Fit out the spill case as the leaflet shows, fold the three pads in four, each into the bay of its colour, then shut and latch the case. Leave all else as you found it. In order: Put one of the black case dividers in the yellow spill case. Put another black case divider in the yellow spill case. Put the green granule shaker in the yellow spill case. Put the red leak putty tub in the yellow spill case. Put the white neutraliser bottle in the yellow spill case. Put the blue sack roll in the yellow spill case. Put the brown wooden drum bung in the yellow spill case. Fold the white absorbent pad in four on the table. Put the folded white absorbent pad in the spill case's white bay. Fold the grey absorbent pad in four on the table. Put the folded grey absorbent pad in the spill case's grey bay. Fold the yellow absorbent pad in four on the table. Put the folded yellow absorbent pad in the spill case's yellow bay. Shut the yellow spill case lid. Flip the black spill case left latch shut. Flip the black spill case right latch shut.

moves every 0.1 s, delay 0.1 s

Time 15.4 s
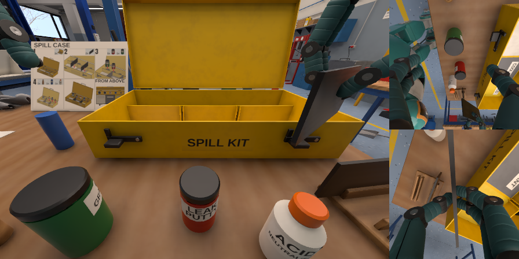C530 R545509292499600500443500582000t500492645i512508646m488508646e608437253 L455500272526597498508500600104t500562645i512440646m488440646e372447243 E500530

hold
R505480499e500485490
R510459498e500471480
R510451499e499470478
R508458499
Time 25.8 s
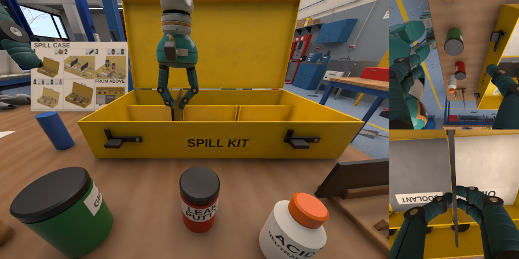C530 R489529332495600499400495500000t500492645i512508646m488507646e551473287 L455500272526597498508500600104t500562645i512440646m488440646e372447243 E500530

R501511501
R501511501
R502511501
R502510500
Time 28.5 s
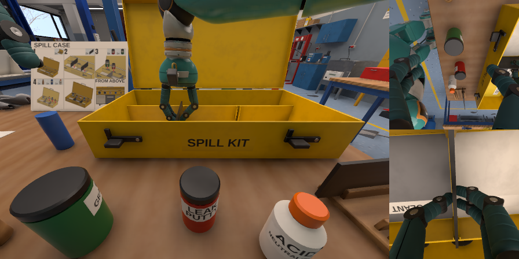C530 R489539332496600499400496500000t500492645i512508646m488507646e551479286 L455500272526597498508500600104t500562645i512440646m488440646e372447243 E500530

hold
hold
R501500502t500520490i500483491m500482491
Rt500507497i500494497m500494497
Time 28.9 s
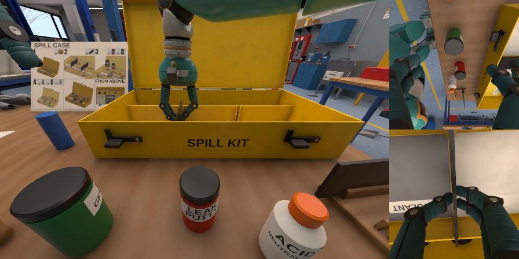C530 R489538332496600499400496500000t500492645i512508646m488507646e551479286 L455500272526597498508500600104t500562645i512440646m488440646e372447243 E500530

Rt500499500i500501500m500501500
Rt500498500i500502500m500502500
Rt500497500i500502500m500502500
Rt500496499i500503499m500503499
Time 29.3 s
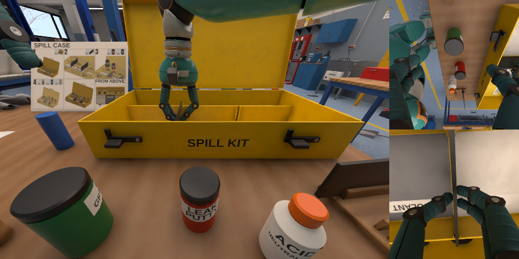C530 R489539332496600500400496500004t500490645i512511647m488510647e551479286 L455500272526597498508500600104t500562645i512440646m488440646e372447243 E500530

Rt500489500i500512500m500512500
Rt500489500i500511500m500511500
hold
Ri500503500m500503500
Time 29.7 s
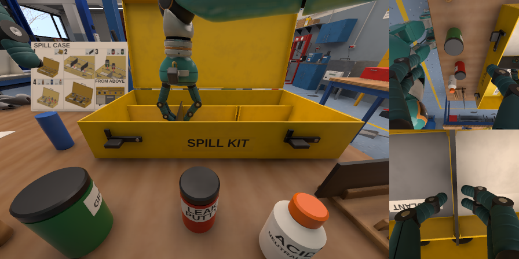C530 R489538332496600500400496500024t500479645i512520646m488520646e551479286 L455500272526597498508500600104t500562645i512440646m488440646e372447243 E500530

hold
hold
R499489500500500499500
R499476500
R499464499500500498500
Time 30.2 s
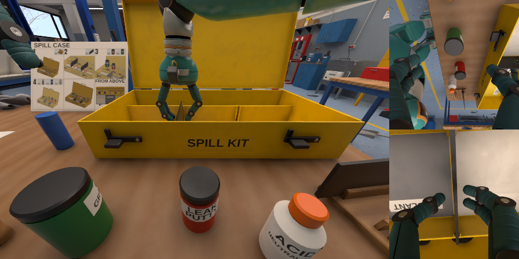C530 R489537332496600500400496500028t500477645i512522646m488522647e551478286 L455500272526597498508500600104t500562645i512440646m488440646e372447243 E500530

R502459497499501497500e498474501
R510464492499505498500e510477501
R519475487500510499500
R527488483500514499500
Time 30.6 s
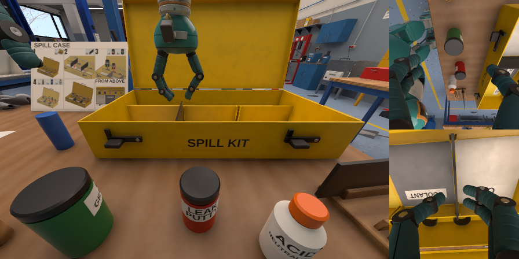C530 R491521330499600499400499503028t500477645i512522646m488522647e552468287 L455501272526597498508500600104t500562645i512440646m488440646e372447243 E500530

R532499482499516499500
R534501482499517500500
R534501481500518500500
R534501480500518500500
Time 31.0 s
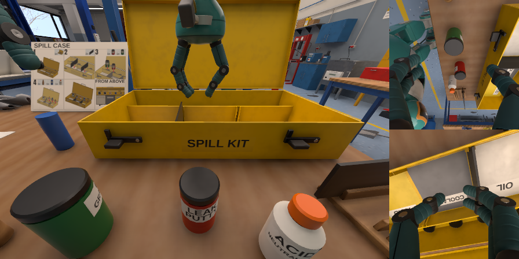C530 R504518323500600500404500527028t500477645i512522646m488522647e569469286 L455501272526597498508500600104t500562645i512440646m488440646e372447243 E500530

R534502480499517500500
R533501481499517500500
R533501481499517500500e535498488
R534501479499517500500
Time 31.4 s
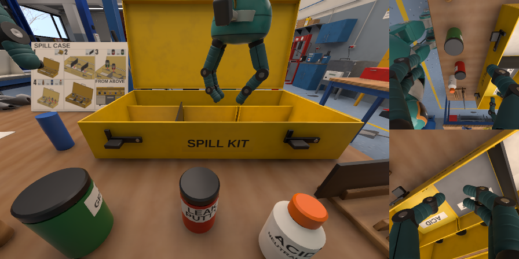C530 R517518315500600500413499549028t500477645i512522646m488522647e587471282 L455501272526597498508500600104t500562645i512440646m488440646e372447243 E500530

R534502478499517500500
R534501479499517500500
R535501481499518499500
R535502481499518499500
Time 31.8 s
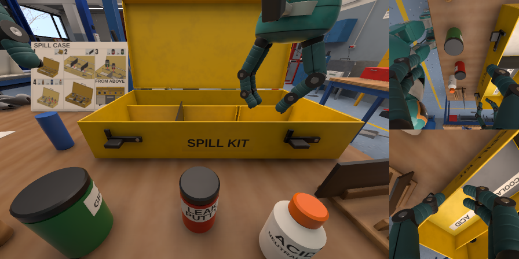C530 R534519305499600500431499572028t500477645i512522646m488522647e603470274 L455500272526597498508500600104t500562645i512440646m488440646e372447243 E500530

R535502480500517500500
R535502479500517500500
R535501479499517500500
R534501481499517500500
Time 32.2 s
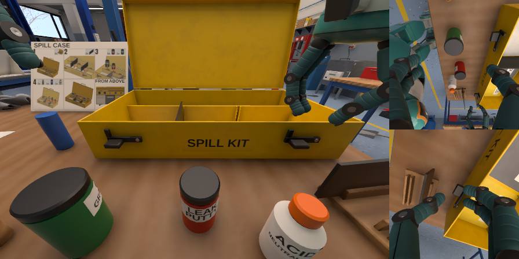C530 R548519297500600500450500587028t500477645i512522646m488522647e617468263 L455501272526597498508500600104t500562645i512440646m488440646e372447243 E500530

R533502482500517499500
R530502483500516500500
R526502484499514500500
R521502488499511500500
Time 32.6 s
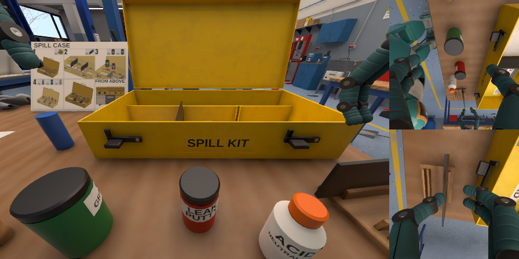C530 R565520287500600500477500597028t500477645i512522646m488522647e629464248 L455501272526597498508500600104t500562645i512440646m488440646e372447243 E500530

R515502492500507500500
R508501496500504500500
hold
R500500500
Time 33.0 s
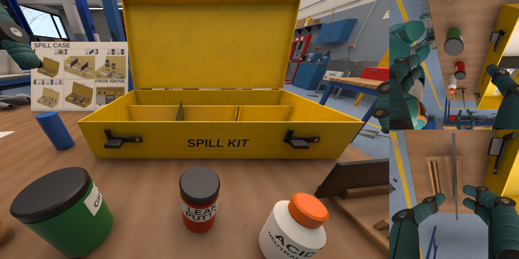C530 R572521283499600500489500599028t500477645i512522646m488522647e633461240 L455501272526597498508500600104t500562645i512440646m488440646e372447243 E500530

hold
R500502500
R502510501
R503520501
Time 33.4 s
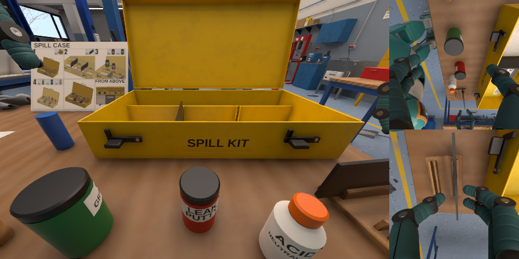C530 R572522283499600500489500599028t500477645i512522646m488522647e633461240 L455501272526597498508500600104t500562645i512440646m488440646e372447243 E500530

R503527502
R503529503
R503525502
R502519502e500505501
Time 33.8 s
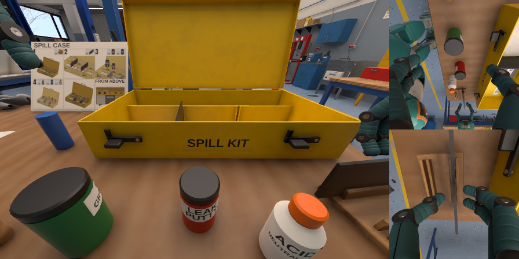C530 R573533284499600499489501599028t500477645i512522646m488522647e633466240 L455501272526597498508500600104t500562645i512440646m488440646e372447243 E500530

R501511501
hold
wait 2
Rt500504500i500495500m500495500
hold
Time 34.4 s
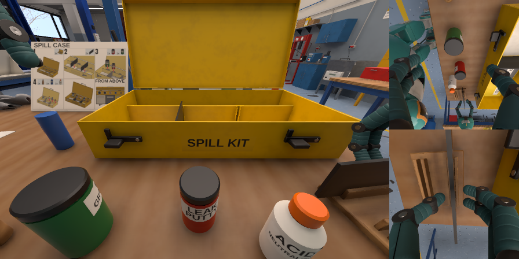C530 R574537285499600500489500599028t500477645i512522646m488522647e633467240 L455500272526597498508500600104t500562645i512440646m488440646e372447243 E500530

Rm500495500
R500500500500500499500t500504500i500495500m500495500
Ri500495500m500495500
Rt500504500i500495500m500495500
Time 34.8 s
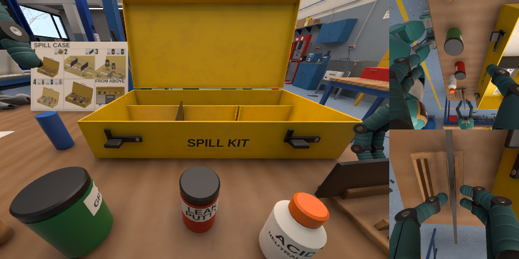C530 R574537285500600500489500599019t500481645i512517646m488517647e633467240 L455500272526597498508500600104t500562645i512440646m488440646e372447243 E500530

Rt500504501i500495500m500495500
Rt500504501i500495500m500495500
Rt500504500i500495500m500495500
Rt500506500i500495500m500495500
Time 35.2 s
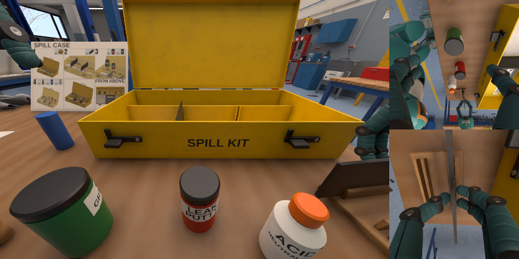C530 R574537285500600500489500599007t500486646i512511647m488510647e633467241 L455500272526597498508500600104t500562645i512440646m488440646e372447243 E500530

Rt500506500i500495500m500495500
Rt500506497i500496498m500495498
Rt500516491i500487493m500487493
Rt500526483i500480488m500479487
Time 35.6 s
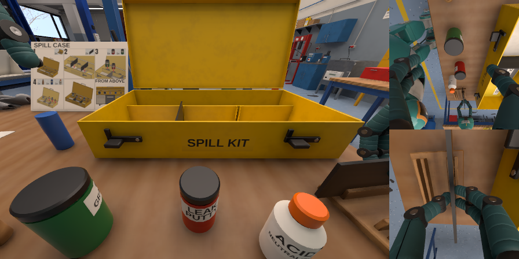C530 R574537285500600500489500599001t500489646i512508647m488508648e633467241 L455500272526597498508500600104t500562645i512440646m488440646e372447243 E500530

Rt500528482i500479488m500478487
Ri500478488m500477488
hold
hold
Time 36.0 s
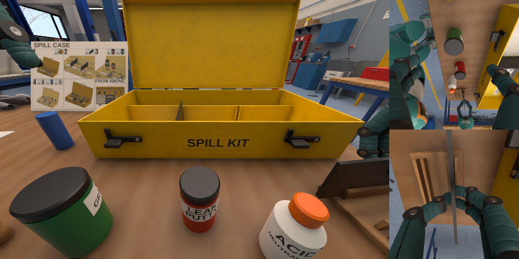C530 R574537285500600500489500599000t500491645i512507646m488507646e633467241 L455500272526597498508500600104t500562645i512440646m488440646e372447243 E500530

R500492500
R500484500
R499476500
R499469499
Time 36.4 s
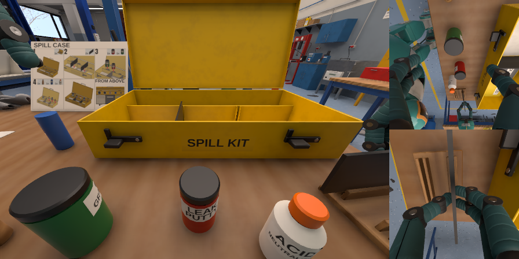C530 R574532285500600500489500599000t500491645i512507646m488507646e633466240 L455500272526597498508500600104t500562645i512440646m488440646e372447243 E500530

R500461499
R499457500500499500500
R497462505500496500500
R494470510500493500500
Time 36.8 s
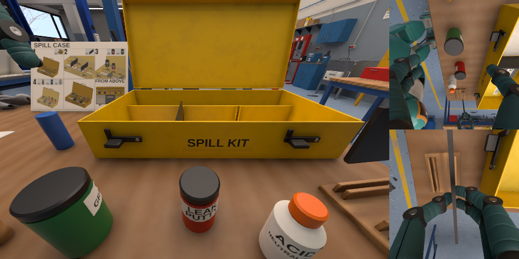C530 R573515285500600500488500599000t500491645i512507646m488507646e633459239 L455500272526597498508500600104t500562645i512440646m488440646e372447243 E500530

R490482514500489501500
R487491517500485501500
R486497518500483500500
R486500519501483500500
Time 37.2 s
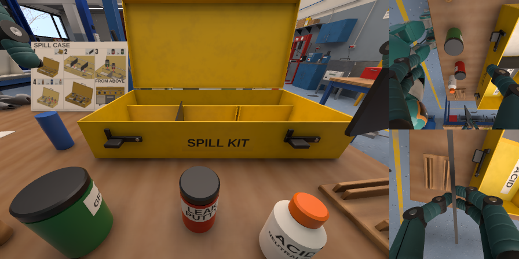C530 R569508290499600500472499596000t500491645i512507646m488507646e629459246 L455500272526597498508500600104t500562645i512440646m488440646e372447243 E500530

R486501518501483500500
R486500518500483501500
R486499518500483501500
R486499519501483500500e486501517
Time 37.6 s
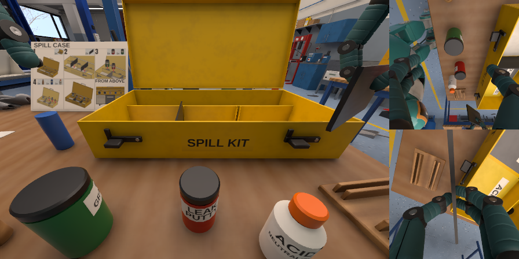C530 R563508298498600500448499586000t500491645i512507646m488507646e624463255 L455500272525597498508500600104t500562645i512440646m488440646e372447243 E500530

R486499519501484500500
R486499519501484501500
R485502519501483501500
R485502520501483501500
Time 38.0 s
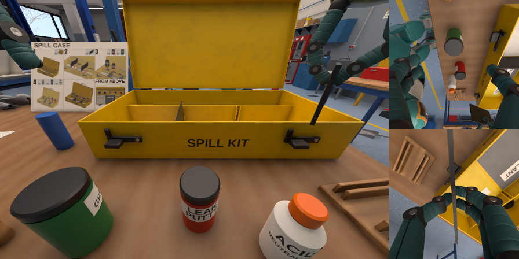C530 R556508308497600501426498567000t500491645i512507646m488507646e617464263 L455501272526597498508500600104t500562645i512440646m488440646e372447243 E500530

R485501519501483500500
R484500518501483500500
R484500519501483501500
R485500520501484501500
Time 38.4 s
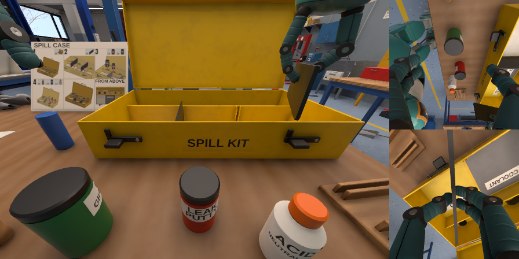C530 R549509316497600501411497545000t500491645i512507646m488507646e609466270 L455500272525597498508500600104t500562645i512440646m488440646e372447243 E500530

R485500519501484500500t500526484m500476486
R484500519501483500500
R484501518501483501500
R486501517501484501500
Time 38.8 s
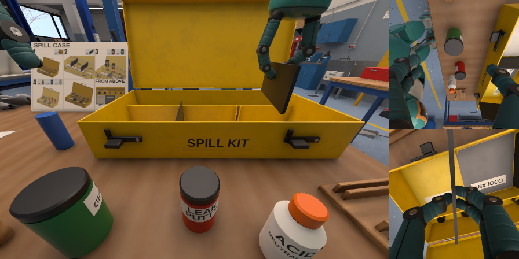C530 R542509325496600500402496521000t500491645i512507646m488507646e601466276 L455500272525597498508500600104t500562645i512440646m488440646e372447243 E500530

R489501514501485500500
R491503511500487500500
R494508508500493500500
R496512506
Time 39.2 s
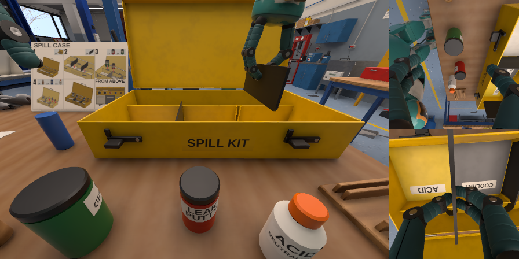C530 R537510331495600499400495500000t500491645i512507646m488507646e593467280 L455500272526597498508500600104t500562645i512440646m488440646e372447243 E500530

R499510503
hold
hold
hold
R499503500
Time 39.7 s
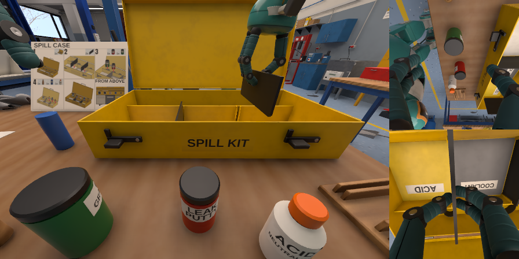C530 R537513332495600500400495500000t500491645i512507646m488507646e592469280 L455500272526597498508500600104t500562645i512440646m488440646e372447243 E500530

R499506501
R498509502
R498511502
R498512500
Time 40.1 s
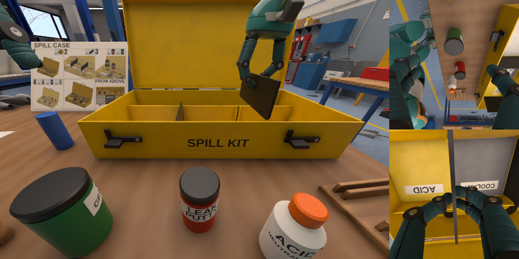C530 R536515332495600500400495500000t500491645i512507646m488507646e591470280 L455501272526597498508500600104t500562645i512440646m488440646e372447243 E500530

R499512499
R499513497
R498514495
R499513494
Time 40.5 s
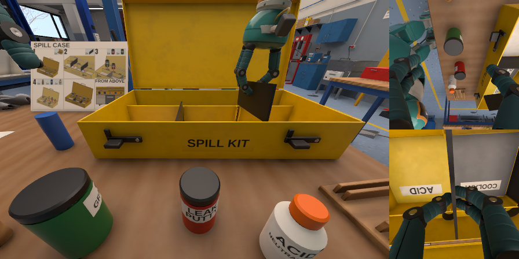C530 R536520333495600500400495500000t500491645i512506645m488507646e591472280 L455501272526597498508500600104t500562645i512440646m488440646e372447243 E500530

R500513493t500527483m500477487
R501514494
R501516494499499500500
hold
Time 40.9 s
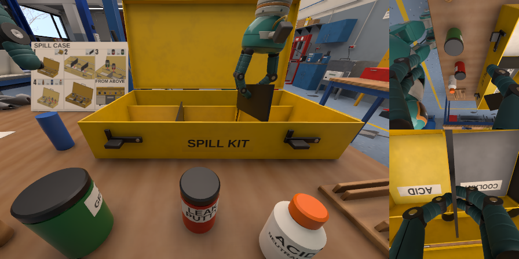C530 R535522334494600501400494500000t500492644i512507645m488507646e591473280 L455501272526597497508500600104t500562645i512440646m488440646e372447243 E500530

hold
hold
hold
R501509494e502500499
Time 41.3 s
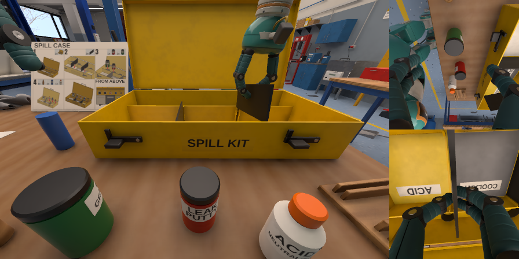C530 R535522334494600502400494500000t500492643i512507645m488507646e592474280 L455501272526597497508501600104t500562645i512440646m488440646e372447243 E500530

R501503494
R501496494
R500489494
R500484495
